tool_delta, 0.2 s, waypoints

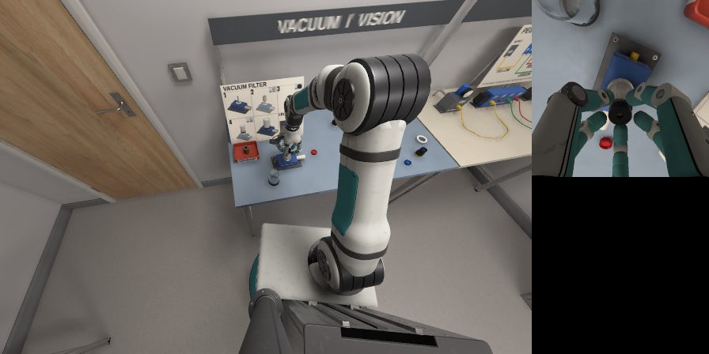R 109 679 542, 0 100 0, 35 0 94, 34, tips 0 -25 147, 23 -8 146, 15 20 146, -15 21 147, -24 -8 146. Camera 785, 0 87 50, 100 0 0

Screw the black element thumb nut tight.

R500500500500500447499t500500500i501500501m500500500r500500500l500500500
